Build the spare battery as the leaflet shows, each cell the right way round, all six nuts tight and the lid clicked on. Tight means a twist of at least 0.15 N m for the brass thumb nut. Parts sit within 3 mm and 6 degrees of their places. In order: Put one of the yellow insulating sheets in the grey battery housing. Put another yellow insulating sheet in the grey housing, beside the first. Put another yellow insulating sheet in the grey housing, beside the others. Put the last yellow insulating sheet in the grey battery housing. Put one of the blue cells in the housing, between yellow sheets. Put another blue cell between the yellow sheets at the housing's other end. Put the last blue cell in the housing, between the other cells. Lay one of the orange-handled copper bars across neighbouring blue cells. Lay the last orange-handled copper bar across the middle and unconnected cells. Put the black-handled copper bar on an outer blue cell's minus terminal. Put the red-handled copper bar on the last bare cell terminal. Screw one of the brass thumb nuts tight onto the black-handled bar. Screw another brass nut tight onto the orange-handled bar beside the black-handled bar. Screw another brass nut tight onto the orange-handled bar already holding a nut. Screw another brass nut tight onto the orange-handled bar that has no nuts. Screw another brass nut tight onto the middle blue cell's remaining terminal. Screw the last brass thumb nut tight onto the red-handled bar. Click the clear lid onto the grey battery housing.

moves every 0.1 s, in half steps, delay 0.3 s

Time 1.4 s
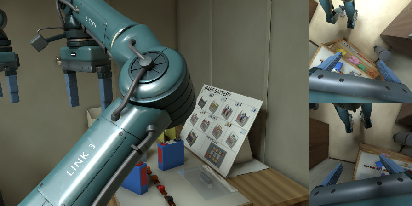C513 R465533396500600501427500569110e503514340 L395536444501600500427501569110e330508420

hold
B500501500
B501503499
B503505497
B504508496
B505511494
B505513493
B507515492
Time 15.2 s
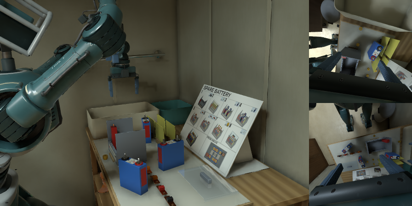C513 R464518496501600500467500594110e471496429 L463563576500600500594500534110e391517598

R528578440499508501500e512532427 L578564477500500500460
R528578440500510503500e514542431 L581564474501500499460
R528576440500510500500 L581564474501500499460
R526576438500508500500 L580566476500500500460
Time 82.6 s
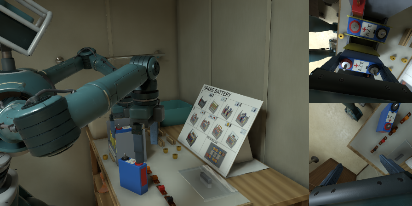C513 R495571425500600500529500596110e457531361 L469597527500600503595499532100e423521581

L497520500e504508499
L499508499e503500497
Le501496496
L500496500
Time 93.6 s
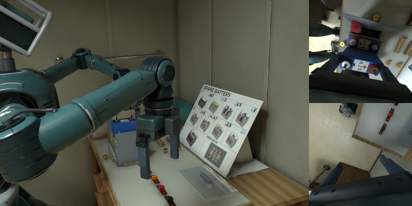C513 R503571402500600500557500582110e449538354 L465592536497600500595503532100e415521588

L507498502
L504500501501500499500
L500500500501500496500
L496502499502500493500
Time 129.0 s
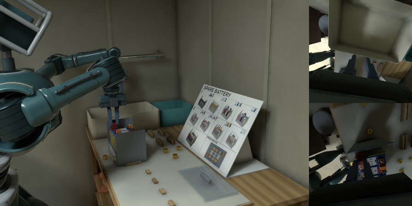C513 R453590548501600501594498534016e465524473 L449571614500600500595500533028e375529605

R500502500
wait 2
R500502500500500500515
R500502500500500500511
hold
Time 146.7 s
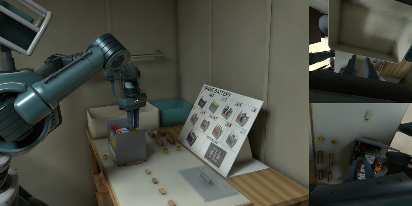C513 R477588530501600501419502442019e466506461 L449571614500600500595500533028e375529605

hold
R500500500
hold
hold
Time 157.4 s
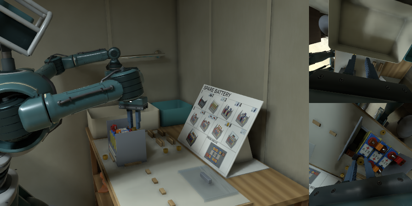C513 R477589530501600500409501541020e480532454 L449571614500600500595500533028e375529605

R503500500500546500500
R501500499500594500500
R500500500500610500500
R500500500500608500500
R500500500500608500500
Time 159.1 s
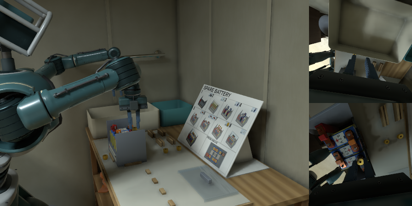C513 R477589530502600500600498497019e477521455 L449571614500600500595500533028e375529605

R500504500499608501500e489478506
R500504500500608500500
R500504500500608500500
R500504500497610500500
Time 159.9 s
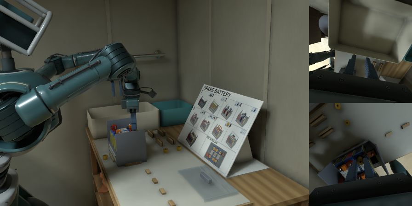C513 R477588530501600501487501401019e472513457 L449571614500600500595500533028e375529605

R497506497497600503514
R496506496499562501509
R497504497499522501500
hold
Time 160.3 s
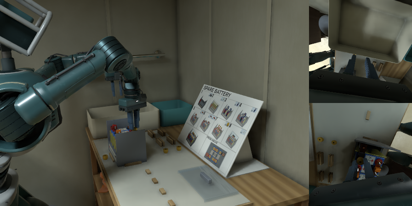C513 R477588530501600501418502443019e468508460 L449571614500600500595500533028e375529605

hold
hold
R500500500500454500500e503504500
R500498500500408500500
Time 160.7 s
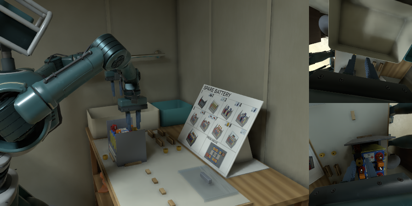C513 R477589530501600501409501459028e467508460 L449571614500600500595500533028e375529605

R500496500501392499500
R503496500503392500500
R501498499501392501500
R501498501501390499500
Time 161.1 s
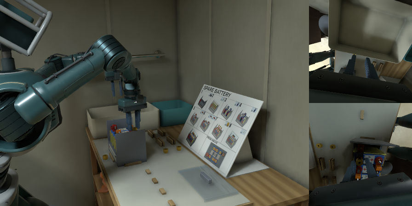C513 R477589530501600500436501423028e470510459 L449571614500600500595500533028e375529605

R501498501501390499500
R500500500500392500500
R503500500501392501500
R503500500503392500500
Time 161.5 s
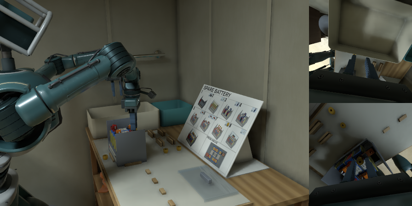C513 R477588530501600500514500401028e474515457 L449571614500600500595500533028e375529605

R500500500501390499500
R499500501501390499500
R500500500500392500500e506514497
R501500499500392500500
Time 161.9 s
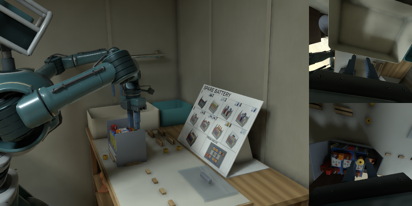C513 R477588530501600501583499444028e476520455 L449571614500600500595500533028e375529605

R501500501500390500500
R501500501500392500500
R500500500500392500500
R501500499503390500500
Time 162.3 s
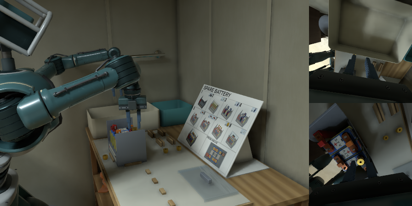C513 R477588530501600500597499524028e478524455 L449571614500600500595500533028e375529605

R500500500503390500500
R500500500500392500500e501508501
R500500500499392499500
R501500501501390499500
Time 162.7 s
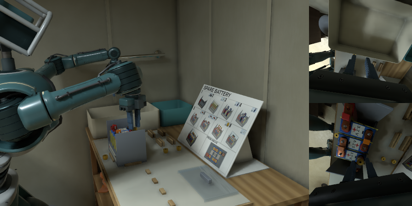C513 R477588530501600501556499583028e479527454 L449571614500600500595500533028e375529605

R500502500500390500500
R501502499500390500500
R500502500500392500500
R500502500501398499500
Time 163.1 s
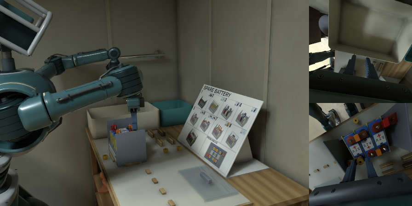C513 R477588530501600501477499597028e480529454 L449571614500600500595500533028e375529605

R501500501501436499500
R500500500
hold
R500500500499500499472
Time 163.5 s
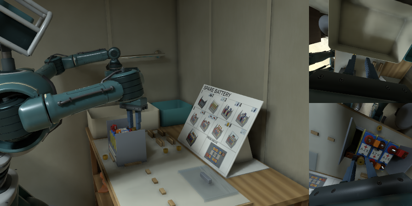C513 R477589530501600501411501545028e480533454 L449571614500600500595500533028e375529605

hold
hold
hold
hold
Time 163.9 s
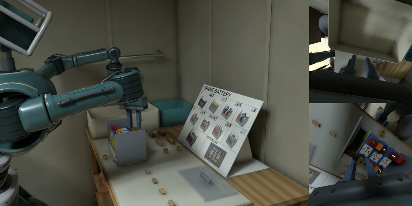C513 R477589530502600500409501541021e480533454 L449571614500600500595500533028e375529605

hold
R501500499500544500500
R500500500501588501500e499488499
R500500500501602501500
R500500500499604501500
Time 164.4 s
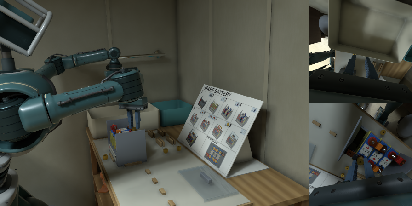C513 R477589530502600500415501553020e480532454 L449571614500600500595500533028e375529605

R500502500499604501500
R499502499500604500500
R499502499500604500500
R497502500500604500500e496484501
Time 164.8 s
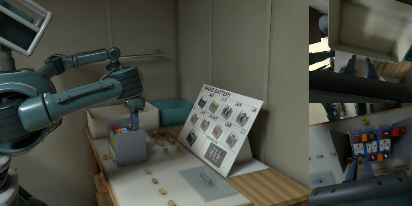C513 R477589530501600500469500595019e480530454 L449571614500600500595500533028e375529605

R497502500500604500500
R499502501500604500500
R499502501501602501500
R499502501501604501500e494484503
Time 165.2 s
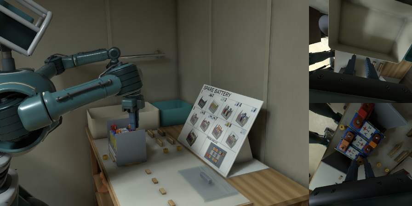C513 R477589530502600500555499583020e479527454 L449571614500600500595500533028e375529605

R499502501499604501500
R499502501499604501500
R499502501500602500500
R499502501500604500500
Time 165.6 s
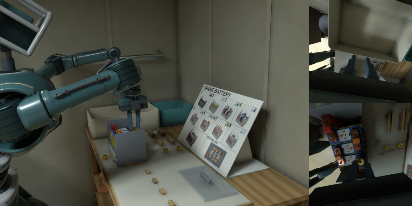C513 R477589530501600500598499519019e477524455 L449571614500600500595500533028e375529605

R499504501500604500500
R499504501500604500500e490480504
R499504501499604501500
R499504501499604501500
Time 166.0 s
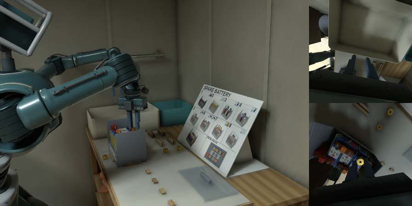C513 R477589530501600500583499444019e476520455 L449571614500600500595500533028e375529605

R499504499499604501500
R499504499497604500500
R499504499497604500500
R500504500499606499500e481476510
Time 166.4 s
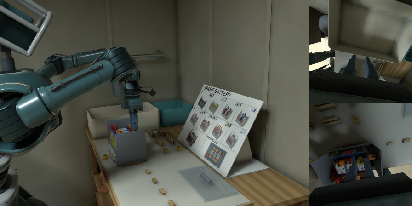C513 R477589530501600501528500404019e474517456 L449571614500600500595500533028e375529605

R499504499497606500500
R499504499499596501500
R499504499499562501500
hold
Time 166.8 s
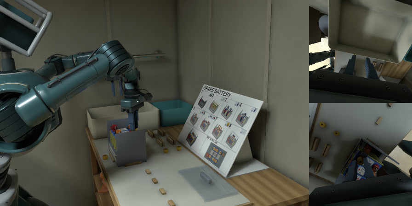C513 R477589530501600500443501418019e470511458 L449571614500600500595500533028e375529605

hold
R499502496499502501500
R499502496499502501515
R499502496499502501508
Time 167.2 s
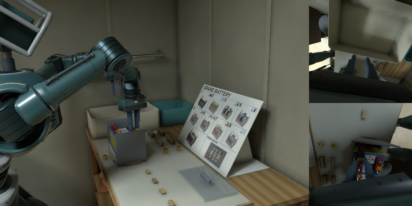C513 R477589530501600501423501436020e469510459 L449571614500600500595500533028e375529605

R500500500500500500500
hold
hold
R500500500
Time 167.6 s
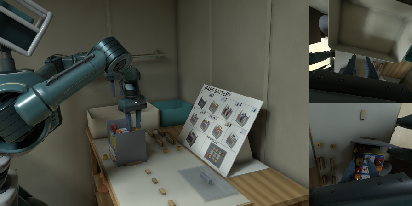C513 R477589530501600500423501437028e469510459 L449571614500600500595500533028e375529605

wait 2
R500484497 L506494492500494500500e506486497
R502468493 L514490480500486500508e513484496
R505456470500494500500 L533504459500474500500e524492496
R506454444500490500500 L546526441500460500500e540494495
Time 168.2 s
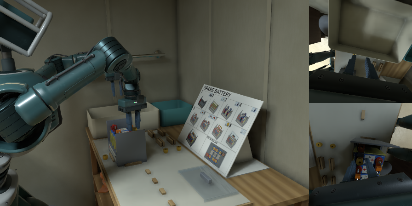C513 R477588530501600500423501436028e469509459 L450571614500600500594500535028e375528604

R509464421500488500500 L555538430500452500500e550488491
R508480408500484500500 L556540426500450500500
R507488404500484500500 L558540424500450500500
R508488403499484501500 L558540424500448500500
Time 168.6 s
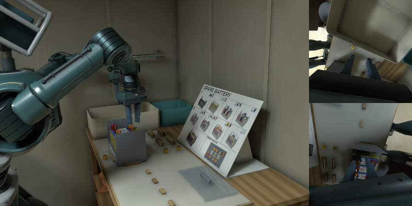C513 R478579518501600500427501432028e470502447 L459575602500600501581500559036e383525603

R510488401499484501500 L556540426500448500500
R510488401499482501500 L556540426500448500500e568496473
R510488404499482501500 L557540427500450500500e571498467
R510488404500484500500 L557540427500450500500e570502463
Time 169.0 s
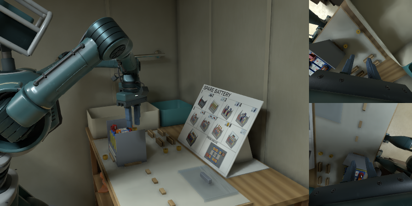C513 R480576497501600501436501423028e473498425 L471584585500600501552499585036e397525599

R511488403500484500500e481504404 L556540426499448499500e570506460
R511488403499484501500 L556538426499448499500e568510456
R508488408499486501500 L556540426500448500500e570514449
R508490414499486499500e484542409 L557542427500450500500e569518444
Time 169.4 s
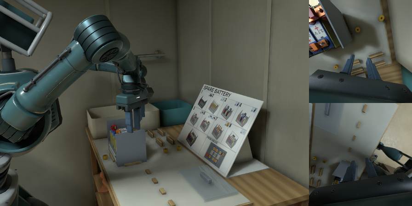C513 R482574475500600501447501415028e470498403 L484593569500600501516499599036e413525591

R508492434499488499500e491542431 L557540427501450499500e566520439
R505496456 L556540426501450499500e562524434
R503498480499498501500 L555540430500452500500e557530430
L549538438500456500500e546534436
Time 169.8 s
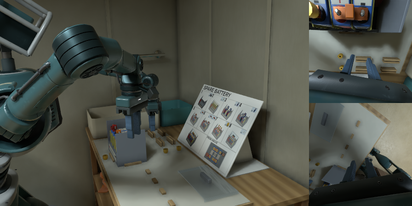C513 R484571457500600501456501410028e466506384 L497602552500600502477498597036e429529578

L533534459501470499500e530526454
L514528480500486497500e513514479
L506516494499494499500
L503506497
